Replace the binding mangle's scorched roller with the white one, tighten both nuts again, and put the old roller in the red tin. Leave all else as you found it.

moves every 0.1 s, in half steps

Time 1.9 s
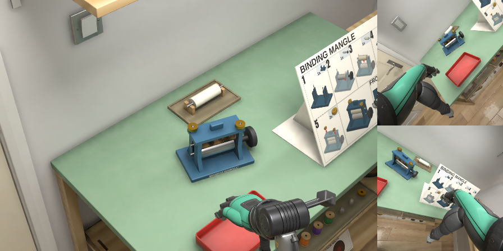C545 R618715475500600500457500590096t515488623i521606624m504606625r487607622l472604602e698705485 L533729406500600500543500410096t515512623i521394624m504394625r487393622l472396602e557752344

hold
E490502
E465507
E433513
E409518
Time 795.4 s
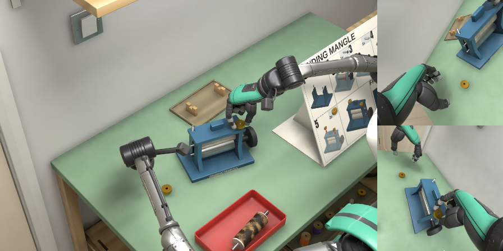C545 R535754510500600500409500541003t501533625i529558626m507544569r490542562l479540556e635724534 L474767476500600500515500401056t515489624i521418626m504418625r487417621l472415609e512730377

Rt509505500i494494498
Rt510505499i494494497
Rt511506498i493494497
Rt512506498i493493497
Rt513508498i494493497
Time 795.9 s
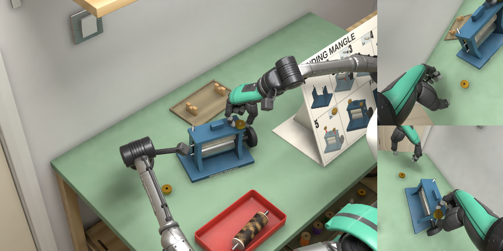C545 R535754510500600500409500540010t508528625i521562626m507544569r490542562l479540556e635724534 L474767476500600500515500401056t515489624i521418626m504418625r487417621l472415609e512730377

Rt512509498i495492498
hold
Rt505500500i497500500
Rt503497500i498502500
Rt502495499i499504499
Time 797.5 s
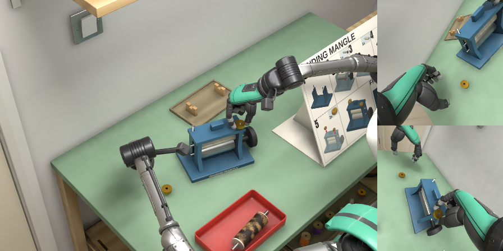C545 R535754510500600500409500541004t502533625i528558626m507544569r490542562l479540556e635724534 L474767476500600500515500401056t515489624i521418626m504418625r487417621l472415609e512730377

Rt511505498i494494497
Rt511506498i493494497
Rt512507498i493493497
Rt512508498i494492497
Ri495491497
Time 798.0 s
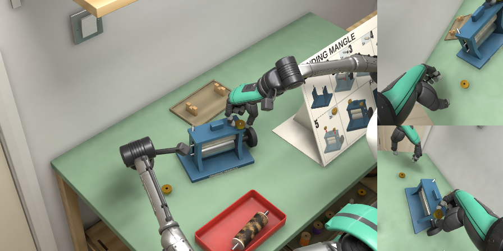C545 R535754510500600500409500540011t511527625i519563626m507544569r490542562l479540556e635724534 L474767476500600500515500401056t515489624i521418626m504418625r487417621l472415609e512730377

Rt508511497
Rt504499500i498502500
Rt502496500i499505500
Rt500496500
Rt494497500i505502500
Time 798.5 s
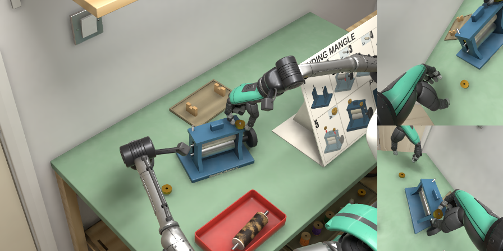C545 R535754510500600500409500541017t517524625i515568626m507544569r490542562l479540556e635724534 L474767476500600500515500401056t515489624i521418626m504418625r487417621l472415609e512730377

Rt487501500i512498500
Rt484506500i516494500
Rt488509500i512492500
Rt496509499i504492499
Rt504510499i497490498
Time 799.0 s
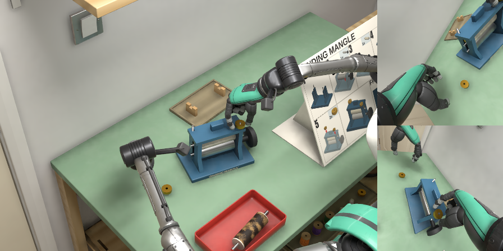C545 R535754510500600500409500541006t499531625i532560626m507544569r490542562l479540556e635724534 L474767476500600500515500401056t515489624i521418626m504418625r487417621l472415609e512730377

Rt508510499i494489497
Rt509506500i495493498
Ri494493498
Rt509505499i494494497
Rt510505499i494494497
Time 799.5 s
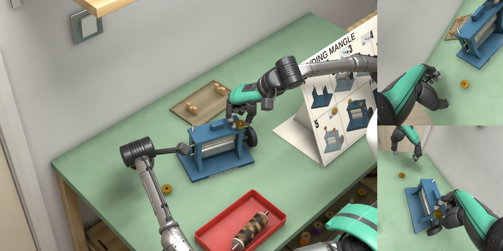C545 R535754510500600500409500540005t503531625i527559626m507544569r490542562l479540556e635724534 L474767476500600500515500401056t515489624i521418626m504418625r487417621l472415609e512730377

Rt511506498i493494497
Rt512507498i493494497
Rt512508498i493493497
Rt511509498i495491498
Rt509510498
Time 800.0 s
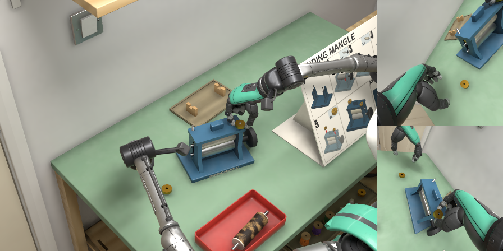C545 R535754510500600500409500540012t512527625i517564626m507544569r490542562l479540556e635724534 L474767476500600500515500401056t515489624i521418626m504418625r487417621l472415609e512730377

Rt505500500i498500500
Rt503497499i499503499
Rt502495499i499504499
Rt497496500i502503500
Rt489499500i508501500
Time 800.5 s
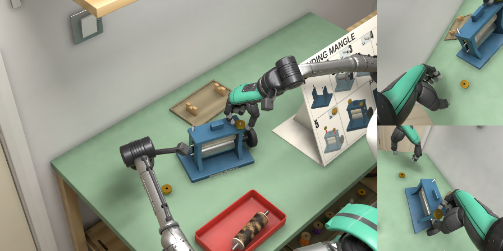C545 R535754510500600500409500541019t515522624i517568626m507544569r490542562l479540556e635724534 L474767476500600500515500401056t515489624i521418626m504418625r487417621l472415609e512730377

Rt484505500i514496500
Rt484508500i514493500
Rt492509500i508492500
Rt501510500i500491499
Rt508511499i495489497
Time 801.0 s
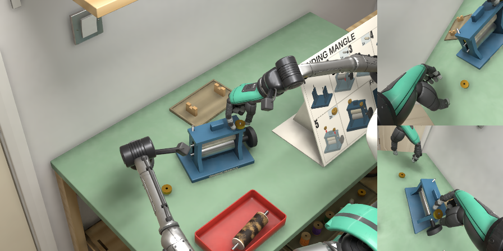C545 R535754510500600500409500541003t500533625i531558626m507544569r490542562l479540556e635724534 L474767476500600500515500401056t515489624i521418626m504418625r487417621l472415609e512730377

Rt509509499i494490497
Rt509505500i495493498
Ri494494498
Rt510505499i494494498
Rt511505498i493494497
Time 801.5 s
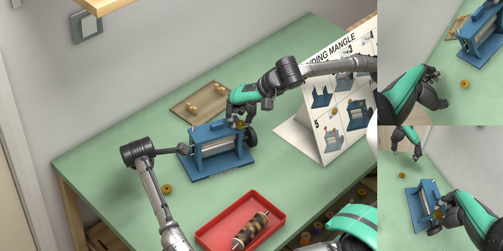C545 R535754510500600500409500540006t503531625i526560626m507544569r490542562l479540556e635724534 L474767476500600500515500401056t515489624i521418626m504418625r487417621l472415609e512730377

Rt512506498i493494497
Rt512507498i493493497
Rt512509498i494492497
Rt510510497
Rt508511497
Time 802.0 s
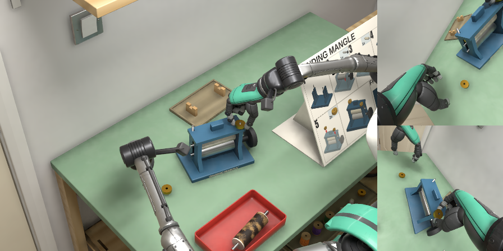C545 R535754510500600500409500540012t515527625i516564626m507544569r490542562l479540556e635724534 L474767476500600500515500401056t515489624i521418626m504418625r487417621l472415609e512730377

Rt503498500i498502500
Rt502495500i499505500
Rt499496500
Rt492498500i506502500
R500500500t486503500i513497500
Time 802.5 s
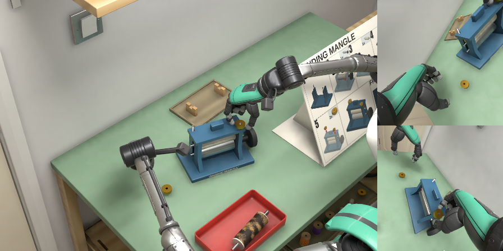C545 R535754510500600500409500541018t512523625i519568626m507544569r490542562l479540556e635724534 L474767476500600500515500401056t515489624i521418626m504418625r487417621l472415609e512730377

Rt484507500i515493500
Rt489508500i510492500
Rt497509499i502492499
Rt505510499i496490498
Rt509510499i494490497
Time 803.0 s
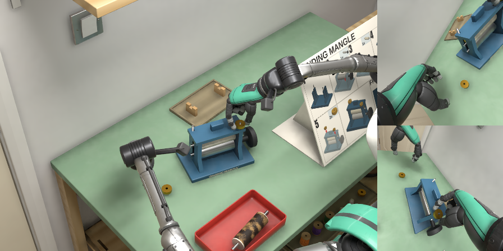C545 R535754510500600500409500541003t500533624i530558626m507544569r490542562l479540556e635724534 L474767476500600500515500401056t515489624i521418626m504418625r487417621l472415609e512730377

Rt509506500i495493498
Rt509506500
Rt510505499i495494497
Rt511505499i494494497
Rt512506498i493494497
Rt512507498i493493497
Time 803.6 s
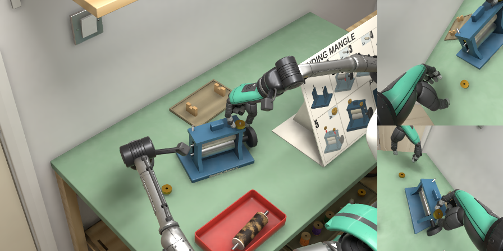C545 R535754510500600500409500540008t505529625i524561626m507544569r490542562l479540556e635724534 L474767476500600500515500401056t515489624i521418626m504418625r487417621l472415609e512730377

Rt512508497i493492497
Rt511509497
hold
Rt504500500i498501500
Rt502497500i498504500
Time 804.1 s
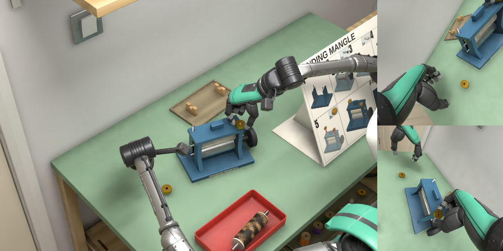C545 R535754510500600500409500540013t515526624i516564626m507544569r490542562l479540556e635724534 L474767476500600500515500401056t515489624i521418626m504418625r487417621l472415609e512730377

Rt501496500i499505500
Rt496497500i504503500
Rt489500500i511500500
Rt484505500i515495500
Rt485508500i513492500
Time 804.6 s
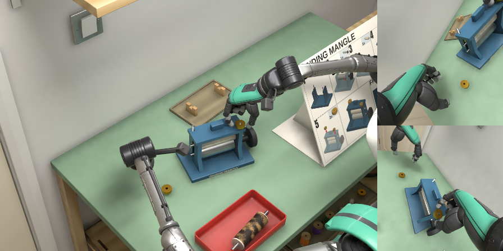C545 R535754510500600500409500541016t506524625i526567626m507544569r490542562l479540556e635724534 L474767476500600500515500401056t515489624i521418626m504418625r487417621l472415609e512730377

Rt493509500i505492500
Rt503510500i498491499
Rt509511499i494489497
Rt510507500i495492498
Ri495493498
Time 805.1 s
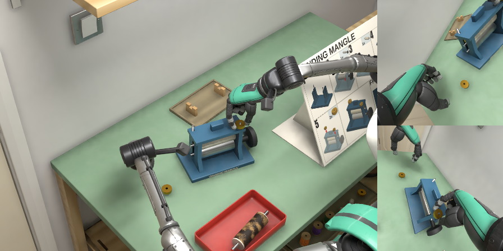C545 R535754510500600500409500541003t501533625i529558626m507544569r490542562l479540556e635724534 L474767476500600500515500401056t515489624i521418626m504418625r487417621l472415609e512730377

Rt509505499i495494497
Rt510505499i494494497
Rt511505498i493494497
Rt512506498i493494497
Rt512508498i493493497
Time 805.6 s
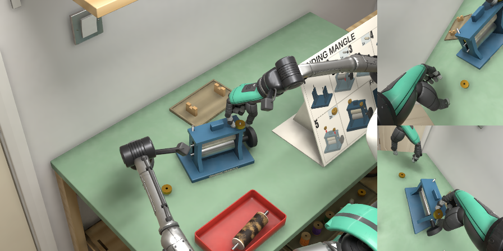C545 R535754510500600500409500540009t506529625i523562626m507544569r490542562l479540556e635724534 L474767476500600500515500401056t515489624i521418626m504418625r487417621l472415609e512730377

Rt511509497i494492497
Rt510510497
Rt505500500i497501500
Rt503498500i498503500
Rt502496500i499505500
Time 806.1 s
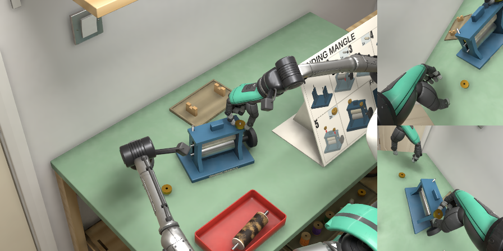C545 R535754510500600500409500540014t516526625i515565626m507544569r490542562l479540556e635724534 L474767476500600500515500401056t515489624i521418626m504418625r487417621l472415609e512730377

Rt498497500i501503500
Rt491499500i507501500
Rt485503500i514496500
Rt484507500i515493500
Rt490508500i509492500
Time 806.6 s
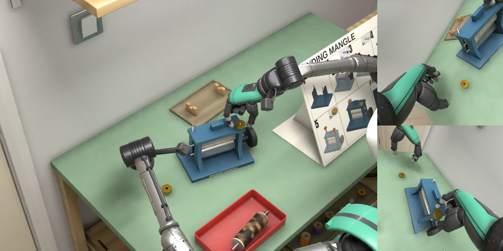C545 R535754510500600500409500541014t502526625i528565626m507544569r490542562l479540556e635724534 L474767476500600500515500401056t515489624i521418626m504418625r487417621l472415609e512730377

Rt500510500i501492499
Rt507511499i495490498
Rt509510499i494490497
Rt509506500i495493498
hold
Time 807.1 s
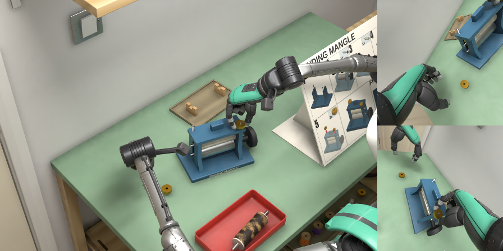C545 R535754510500600500409500541003t501533625i529558626m507544569r490542562l479540556e635724534 L474767476500600500515500401056t515489624i521418626m504418625r487417621l472415609e512730377

Rt510505499i495494498
Rt511505498i494494497
Rt512506498i493494497
Rt512507498i492494497
Rt512508498i493493497
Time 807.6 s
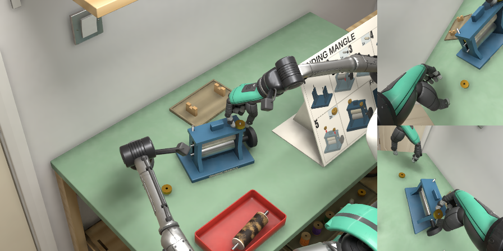C545 R535754510500600500409500540010t508528625i521562626m507544569r490542562l479540556e635724534 L474767476500600500515500401056t515489624i521418626m504418625r487417621l472415609e512730377

Rt511510497
hold
Rt503499500i498502500
Rt502496500i498505500
Rt501496500
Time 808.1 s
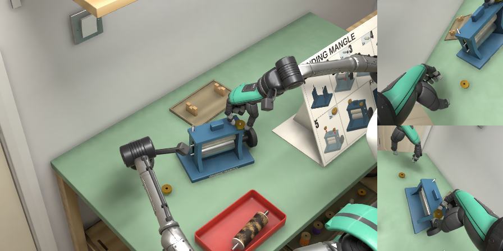C545 R535754510500600500409500540015t516525625i515566626m507544569r490542562l479540556e635724534 L474767476500600500515500401056t515489624i521418626m504418625r487417621l472415609e512730377

Rt495497500i505502500
Rt487501500i512498500
Rt483506500i515494500
Rt487509500i512492500
Rt495509499i504492499
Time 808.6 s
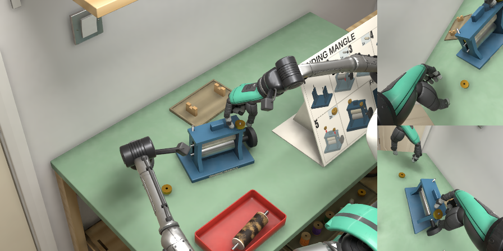C545 R535754510500600500409500541013t502526625i529564626m507544569r490542562l479540556e635724534 L474767476500600500515500401056t515489624i521418626m504418625r487417621l472415609e512730377

Rt504510499i497491498
Rt508510499i493490498
Rt509506500
Rt509505500i496493498
Rt510505499i496494497
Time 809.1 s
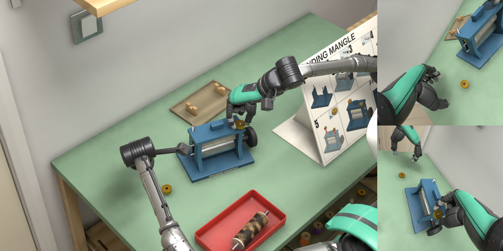C545 R535754510500600500409500541003t501533625i528558626m507544569r490542562l479540556e635724534 L474767476500600500515500401056t515489624i521418626m504418625r487417621l472415609e512730377

Rt510505499i494494497
Rt512506498i493495497
R502500499t512507498i493494497
Rt512508498i493493497
Rt511509497
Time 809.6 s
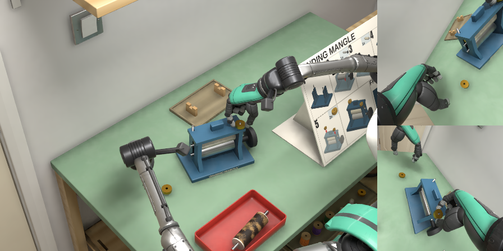C545 R535754510500600500409500540011t509528625i520563626m507544569r490542562l479540556e635724534 L474767476500600500515500401056t515489624i521418626m504418625r487417621l472415609e512730377

Rt510510497
Rt505500500i498500500
Rt503497500i498503500
Rt501495500i498505500
Rt497496500i502503500
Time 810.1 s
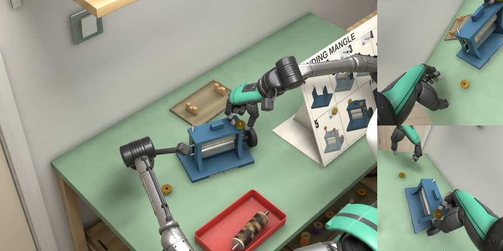C545 R535754510500600500409500540016t517525624i515566626m507544569r490542562l479540556e635724534 L474767476500600500515500401056t515489624i521418626m504418625r487417621l472415609e512730377

Rt490499500i509501500
Rt484505500i514496500
Rt484508500i514493500
Rt492509500i508492500
Rt501510500i500491499
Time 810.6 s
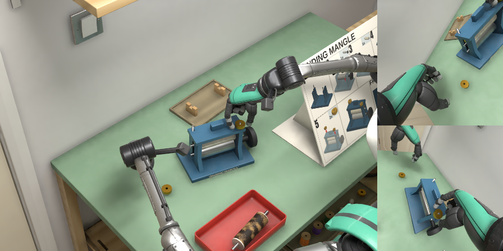C545 R535754510500600500409500541009t498529625i532561626m507544569r490542562l479540556e635724534 L474767476500600500515500401056t515489624i521418626m504418625r487417621l472415609e512730377

Rt507511499i494490498
Rt508509499i493490497
Rt509505500i495493498
Rt509505500i495494498
Rt510505499i495494497
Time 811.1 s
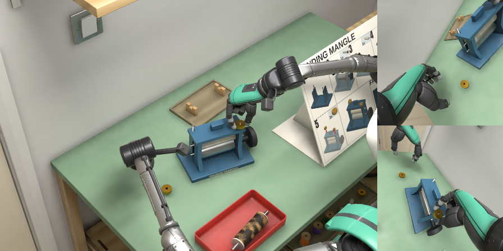C545 R535754510500600500409500540004t502533625i528558626m507544569r490542562l479540556e635724534 L474767476500600500515500401056t515489624i521418626m504418625r487417621l472415609e512730377

Rt511505498i494494497
Rt512506498i493494497
Rt513507498i493493497
Rt512508498i494492497
Rt510510497i496491497
